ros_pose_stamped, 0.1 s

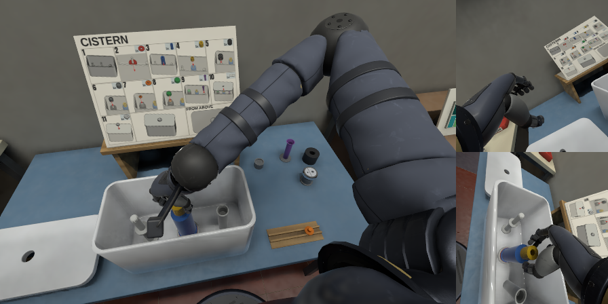R 379 -24 201, -4 -14 -99, 77 63 -12, 41, tips 15 19 124, 24 75 125, 6 76 125, -10 41 60, -22 40 55. L 429 381 365, 47 -36 -81, -77 28 -57, 65, tips 15 -6 124, 21 -86 126, 4 -87 126, -13 -87 122, -27 -87 110. Base. Head -26 49. Camera 120 -35 669, 59 -28 -76, -44 -90 0
right_pose: {position: {x: 0.3790, y: -0.0241, z: 0.2010}, orientation: {x: 0.425, y: 0.902, z: -0.074, w: 0.011}}
right_gripper: {position: 0.0412}
right_thumb: {thumb_x: 0.0149, thumb_y: 0.0191, thumb_z: 0.1239}
right_index: {index_x: 0.0238, index_y: 0.0749, index_z: 0.1251}
right_middle: {middle_x: 0.0064, middle_y: 0.0756, middle_z: 0.1252}
right_ring: {ring_x: -0.0099, ring_y: 0.0413, ring_z: 0.0605}
right_little: {little_x: -0.0216, little_y: 0.0400, little_z: 0.0547}
left_pose: {position: {x: 0.4287, y: 0.3807, z: 0.3647}, orientation: {x: -0.524, y: 0.793, z: -0.294, w: 0.103}}
left_gripper: {position: 0.0652}
left_thumb: {thumb_x: 0.0151, thumb_y: -0.0065, thumb_z: 0.1241}
left_index: {index_x: 0.0207, index_y: -0.0864, index_z: 0.1259}
left_middle: {middle_x: 0.0039, middle_y: -0.0870, middle_z: 0.1256}
left_ring: {ring_x: -0.0126, ring_y: -0.0871, ring_z: 0.1219}
left_little: {little_x: -0.0270, little_y: -0.0873, little_z: 0.1097}
base: {forward: 0.0000, left: 0.0000, turn_left: 0.000}
head: {pan: -0.452, tilt: 0.861}

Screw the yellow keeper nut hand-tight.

right_pose: {position: {x: 0.3799, y: -0.0238, z: 0.2031}, orientation: {x: 0.215, y: 0.971, z: -0.100, w: 0.039}}
right_gripper: {position: 0.0418}
right_thumb: {thumb_x: 0.0150, thumb_y: 0.0186, thumb_z: 0.1239}
right_index: {index_x: 0.0238, index_y: 0.0752, index_z: 0.1250}
right_middle: {middle_x: 0.0064, middle_y: 0.0759, middle_z: 0.1252}
right_ring: {ring_x: -0.0099, ring_y: 0.0393, ring_z: 0.0645}
right_little: {little_x: -0.0208, little_y: 0.0397, little_z: 0.0586}
left_pose: {position: {x: 0.4289, y: 0.3816, z: 0.3638}, orientation: {x: -0.524, y: 0.793, z: -0.294, w: 0.103}}
left_middle: {middle_x: 0.0038, middle_y: -0.0868, middle_z: 0.1256}
left_ring: {ring_x: -0.0126, ring_y: -0.0869, ring_z: 0.1219}
left_little: {little_x: -0.0270, little_y: -0.0894, little_z: 0.1089}
base: {forward: 0.0001, left: 0.0000, turn_left: 0.000}
head: {pan: -0.449, tilt: 0.861}
